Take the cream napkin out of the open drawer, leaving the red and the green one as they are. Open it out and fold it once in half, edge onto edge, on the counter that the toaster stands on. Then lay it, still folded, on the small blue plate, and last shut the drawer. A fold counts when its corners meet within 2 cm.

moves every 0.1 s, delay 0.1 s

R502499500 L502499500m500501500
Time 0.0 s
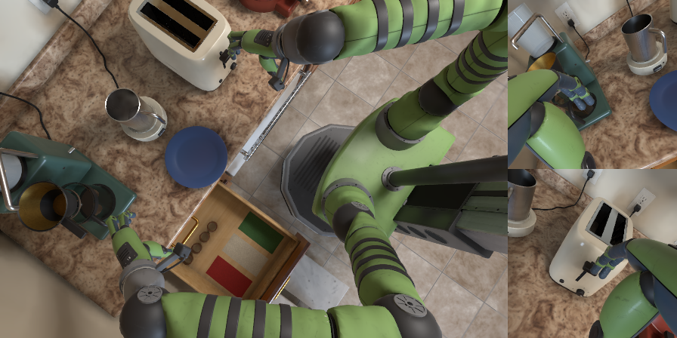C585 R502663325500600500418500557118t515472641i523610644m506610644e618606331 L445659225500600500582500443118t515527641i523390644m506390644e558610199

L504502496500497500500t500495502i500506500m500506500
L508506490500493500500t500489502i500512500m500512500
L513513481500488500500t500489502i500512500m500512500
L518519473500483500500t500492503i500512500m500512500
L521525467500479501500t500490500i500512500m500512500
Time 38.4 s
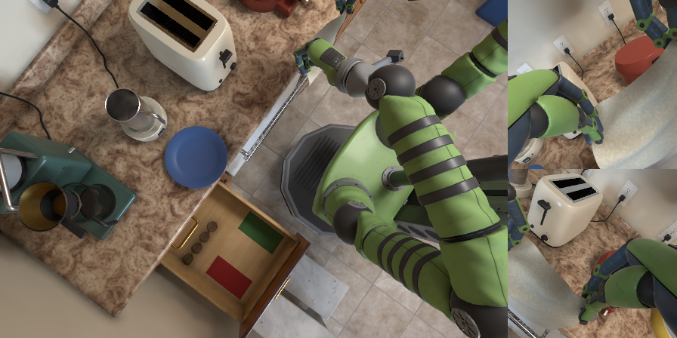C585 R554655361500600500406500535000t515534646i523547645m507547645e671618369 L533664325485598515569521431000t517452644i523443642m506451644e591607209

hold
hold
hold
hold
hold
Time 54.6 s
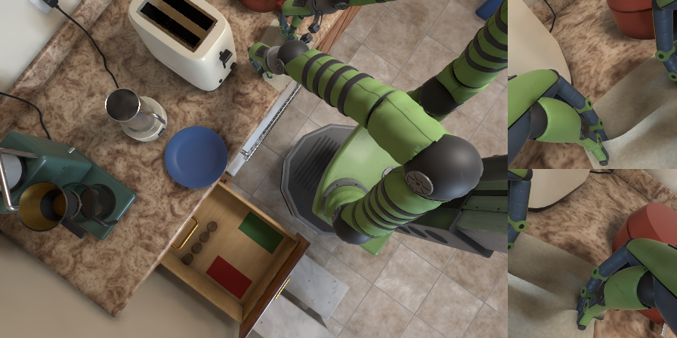C585 R528709376504600493414507551000t515528646i523542643m506545643e629606345 L508710345508600498578492438003t515477647i523461643m506459643e574609262

R502497500t500478498i500522500
R501496499t500485499i499512500m500514500
R500495499t499495499
R500494499t499500500
R500491499i500501500
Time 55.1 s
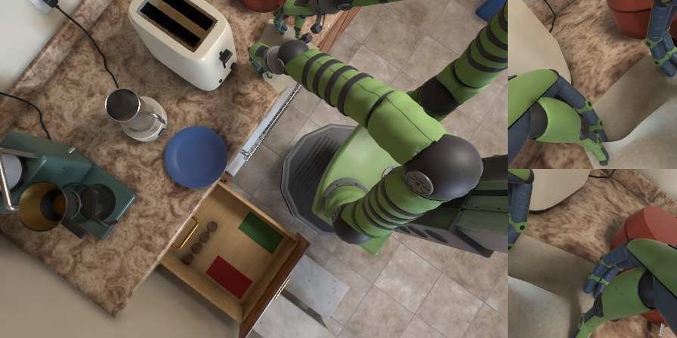C585 R528708376502600494414504550052t515505646i523572644m506572644e631606345 L508710345508600498578492438003t515477647i523461643m506459643e574609262

R501489499t500501500
R501486499
R501484499
R500483499
R500484499
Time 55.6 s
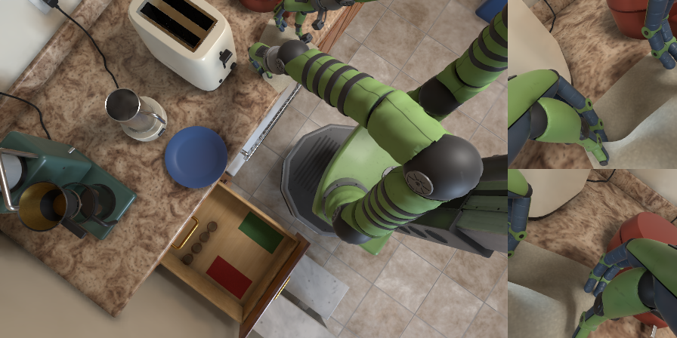C585 R528705376502600494414504550050t515508646i523573644m506574644e634606346 L508710345508600498578492438003t515477647i523461643m506459643e574609262

R500487499
R501491499
hold
hold
R500498499
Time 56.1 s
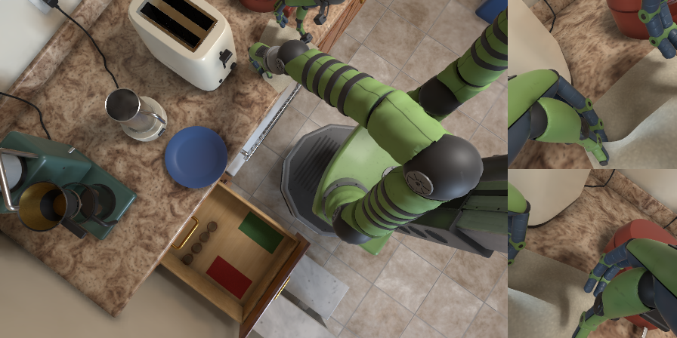C585 R528699376502600494414504550050t515508646i523573644m506574644e636606348 L508710345508600498578492438003t515477647i523461643m506459643e574609262

hold
hold
hold
R501508498501501500500t500499500i500502500m500501500
R502517498501501501500
R503526497502500501500
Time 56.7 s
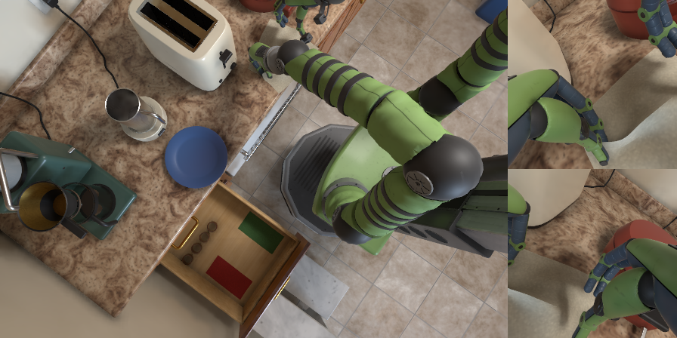C585 R528699376502600494414504551051t515508646i523574644m506574644e636606347 L508710345508600498578492438003t515477647i523461643m506459643e574609262

R504527497t500499500
R503523497
R502517498
R501510499
hold
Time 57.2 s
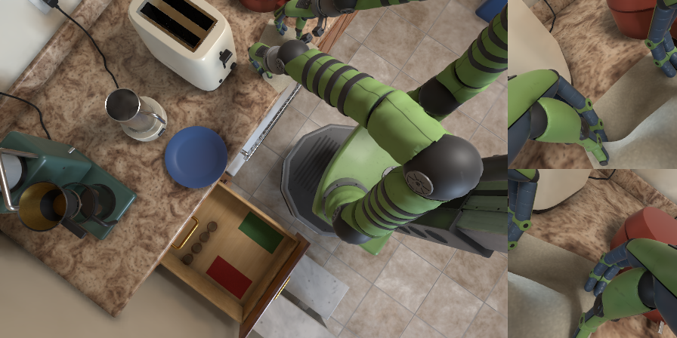C585 R529709375501600496414503551053t515507646i523575644m506575644e632606345 L508710345508600498578492438003t515477647i523461643m506459643e574609262

hold
Rt501501500
hold
Rt501503500i500497500m500498500
Rt500505500i500495500m500496500
R500503499499500499500
R500503499499500498500t500505500i500495500m500496500
R500503500499501498500t500505500i500495500m500496500
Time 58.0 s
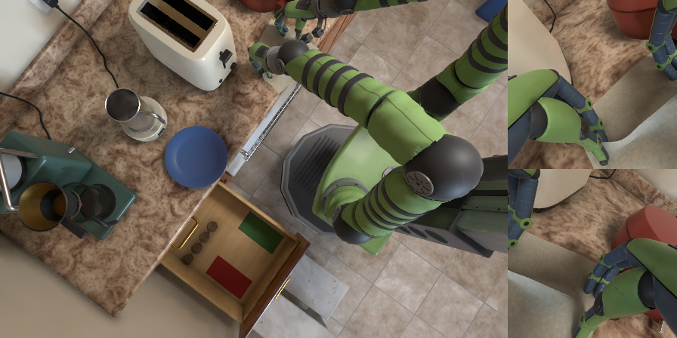C585 R529709375501600496414503550047t514509646i523570644m506571643e631606345 L508709345508600498578492438003t515477647i523461643m506459643e574609262

R501503500499500498500t500505500m500496500
R501503500499500498500t500505500i500496500m500496500
R501503500499500498500t500505500i500496500m500496500
R500503500499500498500t500505500i500496501m500496501
R500503500499500498500t500505500i500496501m500496501
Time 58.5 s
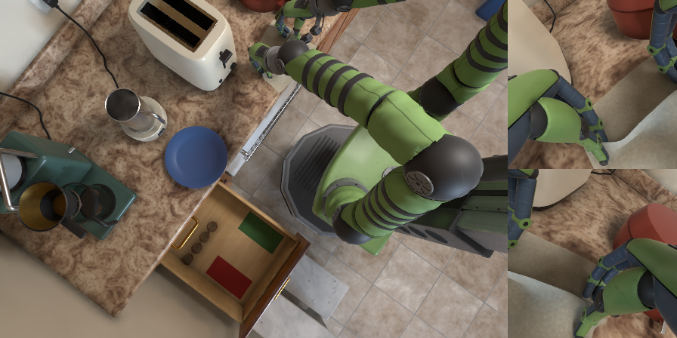C585 R529709375504600494414507550033t515515646i523563643m506564643e630606346 L508709345508600498578492438003t515477647i523461643m506459643e574609262

R501503500499500498500t500505500i500496501m500496501
R501503499499500498500t500505500i500496500m500496500
R502503499499500498500t500505500i500495500m500496500
R501503499499500498500t500505500i500496500m500496500
R501503500499500498500t500505500i500496501m500496501
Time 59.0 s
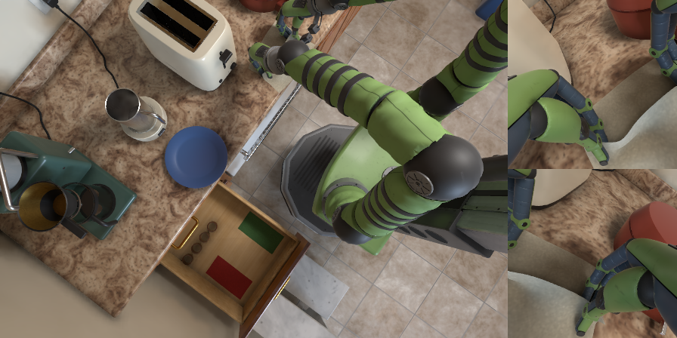C585 R529709375506600493414509550020t514521647i523556643m506557643e629606346 L508709345508600498578492438003t515477647i523461643m506459643e574609262

R501503500499500498500t500505500i500496501m500496501
R501503500499500498500t500505500i500496501m500496501
R501503499499500498500t501505500i500495500m500495500
R501503499499500498500t501505500i500495500m500495500
Rt500505500i500495500m500495500
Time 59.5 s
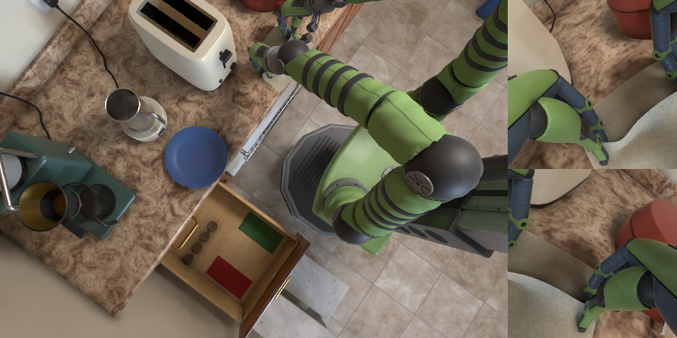C585 R529709375509599491414512550008t515526646i523548644m506550644e628606347 L508709345508600498578492438003t515477647i523461643m506459643e574609262

Rt500501500i500495500m500495500
Ri500501500m500495500
Rt500501500i500499500m500498500
R502502499t501508500i499496498m500499499
R502501499t501515500i498492497m500498498
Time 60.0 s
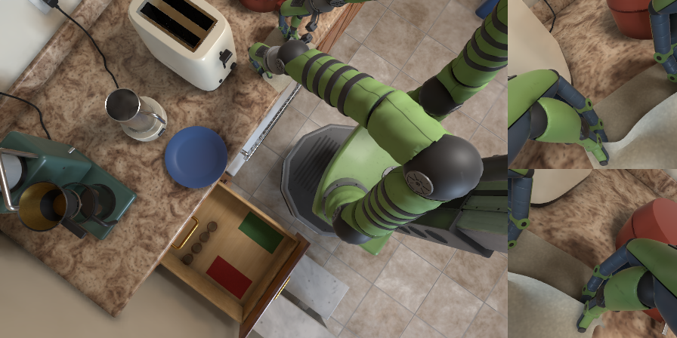C585 R529710375510599491414513550004t514525646i523545644m506544644e627607347 L508709345508600498578492438003t515477647i523461643m506459643e574609262

Rt501520499i497490495m500496497
Ri497490495m500495497
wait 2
R501497499t502519499i497490495m499494497 L501498498e497499497
R502492499501500501500 L501493498499500500500
R503483498502500502500 L502484498m499506497
R504475497503500504500 L504474497
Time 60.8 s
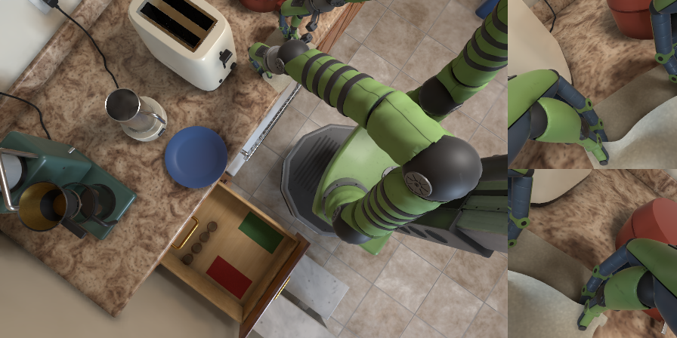C585 R529709375510599491415513550002t514528646i524543644m506545644e628606347 L508709345508600498578492438002t515477647i523461643m506458643e573609261

R508465494503500505500 L508464494500500501500
R513461491503500505500 L512460490501500502500
R521462485503500505500 L520462484502500503500
R528469480503500504500 L528468479503500504500
R535481473503500504500 L535481473503500504500
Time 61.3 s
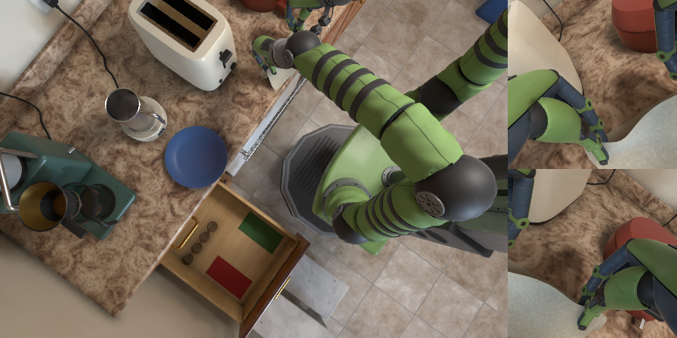C585 R532696373503600494414506551002t514528647i524543644m506545644e643607351 L511696343507600498578494438002t515477647i523461643m506459643e578606252

R539492471502500503500 L539492470503500504500
R533506475502500503500e538520534 L533507474502500503500e524500468
R522516483 L522517483
R503523496 L503523496
R487524508 L487524509
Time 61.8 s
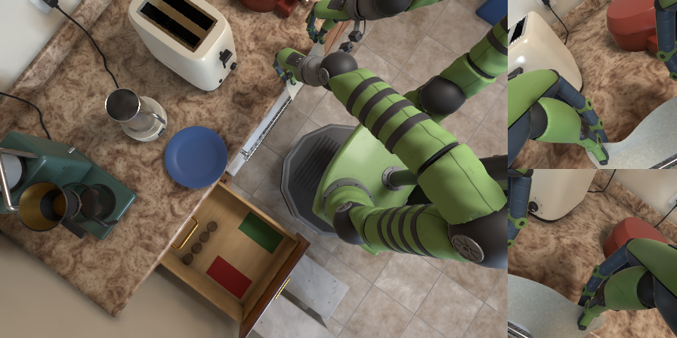C585 R546693363498600498414499551002t514528647i524543644m506545644e662614366 L525693333501600502578500438002t515477647i523461643m506459643e589605237

R474521518499500499500 L473521518
R467518523 L466519523499500499500
R466515524499500498500 L466516523499500498500
R469514522499500497500 L469514521498500497500
R474513518498500497500 L475513518498500497500
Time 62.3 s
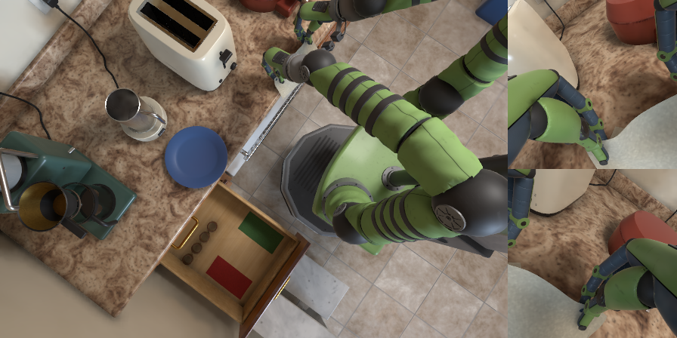C585 R537702369500600497414501551001t514528647i524543644m506545644e647607354 L515702339502600501578498438002t515477647i523461643m506459643e582606250

R480514514498500497500 L480513514498500497500
R486512509498500498500 L487511509
R492509505499500498500 L493508505499500498500
L497504502
R500501500500500500500
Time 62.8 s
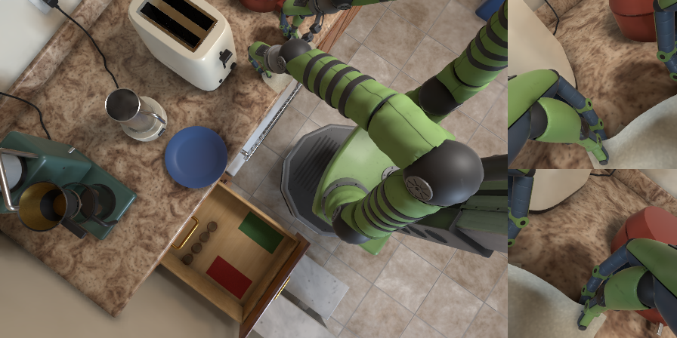C585 R528708375504600494414507551002t514528647i524543644m506545644e631606347 L507708345506600498578493438002t515477647i523460643m506459644e574608260

hold
hold
R501496499 L501496499
R502491498 L502491498501500500500
R504482497501500501500 L504482496501500501500
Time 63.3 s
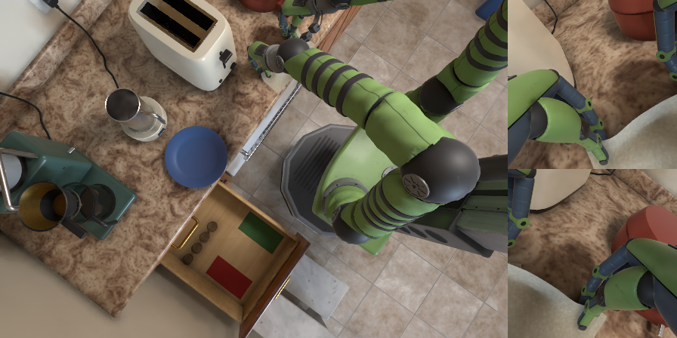C585 R528708375504600494414507551002t514528647i524543644m506545644e631606347 L507708345507600497578493438002t515476647i523460643m506458644e573608261

R506475495 L506475495
R509469493501500502500 L509469493501500502500
R511467491501500502500 L511467491502500502500
R514465489502500503500 L515465489502500503500e511493470
R517465488502500503500 L517466487502500503500e512494468
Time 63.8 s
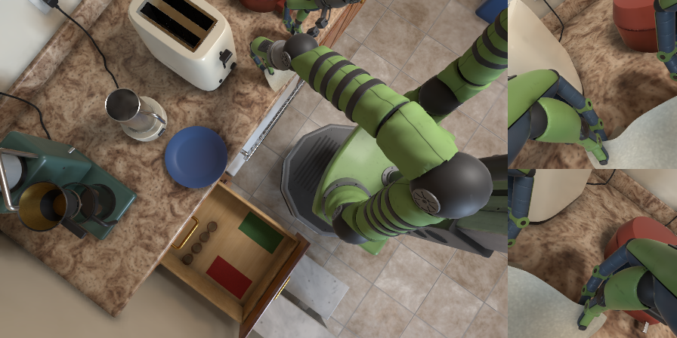C585 R530698374503600495414505551001t514528647i524543644m506545644e640606350 L509698343505600499578495438002t515476647i523460643m506458644e576607254

R516470488502500503500 L516470488502500503500
R513477491502500502500 L513478490
R508487494 L508487494501500501500
hold
R501498498500500500500
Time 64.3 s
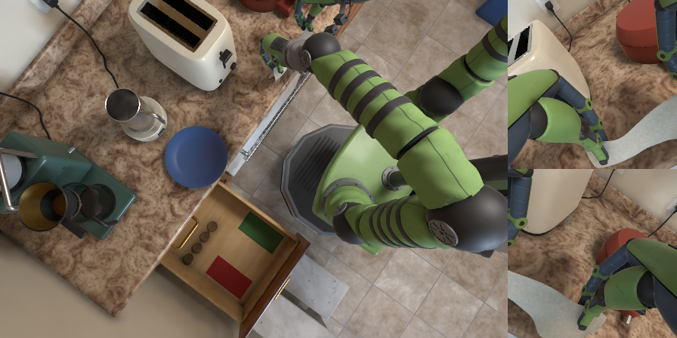C585 R536687370499600498414500551001t514528647i524543644m506545644e653609358 L515687340502600502578500438002t515476647i523460643m506458644e581605243

hold
hold
hold
hold
hold
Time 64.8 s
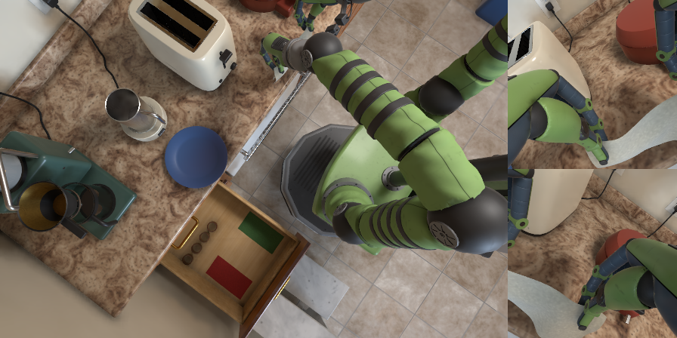C585 R536687370499600498414500551001t514528647i524543644m506545644e653609358 L515687340502600502578500438002t515476647i523460643m506458644e581605243

hold
hold
hold
hold
hold
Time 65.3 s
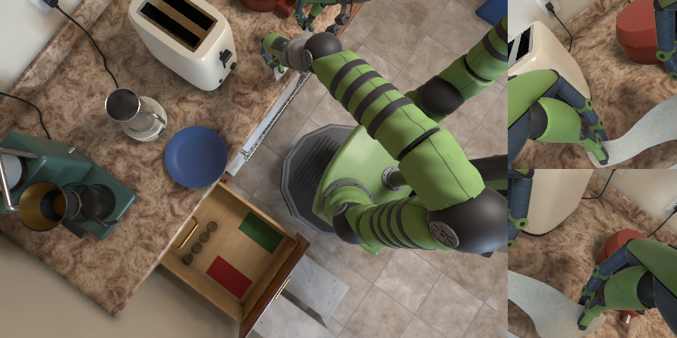C585 R536687370499600498414500551001t514528647i524543644m506545644e653609358 L515687340502600502578500438002t515476647i523460643m506458644e581605243

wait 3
R507500495 L506499494
R513500490499500498500 L512500489499500499500
R524502483498500496500 L523501482497500497500
R530504477497500495500 L530504477496500495500
R536510474496500494500e523513521 L535510473495500494500
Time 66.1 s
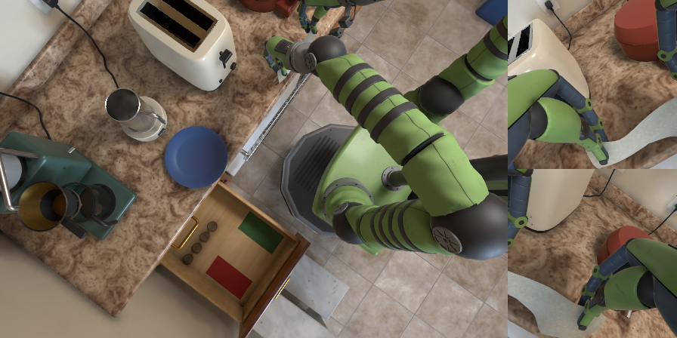C585 R540687367500600497414502551001t514528647i524543644m506545644e656611360 L518687337503600501578498438002t515476647i523460643m506458644e582604240

R535517474496500493500e520512518 L535518473495500494500
R526527481496500494500e508506509 L526527481495500495500
R513533490497500495500e496498497 L513533490496500495500
R498529501 L497529500
R486520509 L486521509
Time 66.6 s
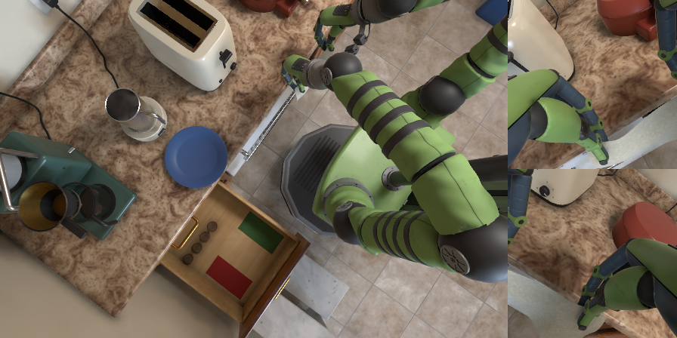C585 R552695359509599492414512551001t514528647i524543644m506545644e662614366 L531695328511599494578488438002t515476647i523460643m506458644e585604234

R473511518 L473511518500500500500
R464506525500500501500 L464506526501500502500
R460506528501500502500 L460506528502500502500
R462507527502500503500 L462507526503500503500
R467509523502500504500 L468509522
